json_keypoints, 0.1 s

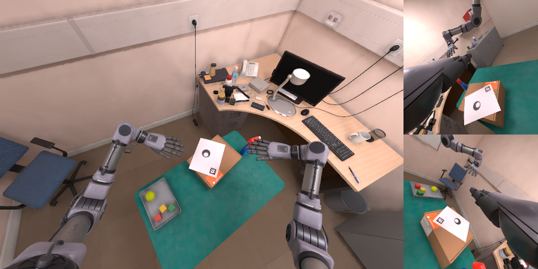R 527 -231 410, 1 31 -95, 3 95 31, 30, tips 56 104 74, 30 144 96, 5 154 102, -20 144 97, -44 122 85. L 428 263 409, 1 -31 -95, -4 95 -31, 30, tips 56 -104 74, 30 -143 97, 5 -153 102, -20 -145 97, -44 -122 85. Base. Camera 223 16 1085, 47 12 -88, 25 -97 0
{"right": {"points": [526.2, -267.9, 524.0, 526.6, -254.5, 402.1, 528.3, -207.1, 417.6], "thumb": [56.0, 104.0, 74.1], "index": [30.4, 143.9, 95.8], "middle": [5.0, 153.8, 101.6], "ring": [-20.1, 144.4, 97.1], "little": [-44.2, 121.8, 85.0]}, "left": {"points": [426.9, 300.7, 523.5, 427.4, 287.0, 401.7, 429.2, 239.8, 417.2], "thumb": [56.0, -103.5, 74.4], "index": [30.3, -143.2, 97.2], "middle": [5.0, -153.2, 101.7], "ring": [-20.1, -144.7, 97.0], "little": [-44.2, -121.7, 85.1]}, "base": [0.0, 0.0, 0.000]}

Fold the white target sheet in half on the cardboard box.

{"right": {"points": [525.3, -268.2, 523.7, 525.9, -254.8, 401.8, 527.6, -207.2, 417.4], "thumb": [56.0, 104.2, 74.2], "index": [30.4, 143.8, 95.9], "middle": [5.0, 153.5, 102.2], "ring": [-20.1, 145.1, 96.5]}, "left": {"points": [426.3, 300.4, 523.2, 426.7, 286.8, 401.4, 428.5, 239.6, 416.9], "thumb": [56.2, -103.7, 74.4], "index": [30.4, -143.1, 97.2], "middle": [5.0, -153.0, 101.8]}, "base": [7.0, -4.6, 0.017]}
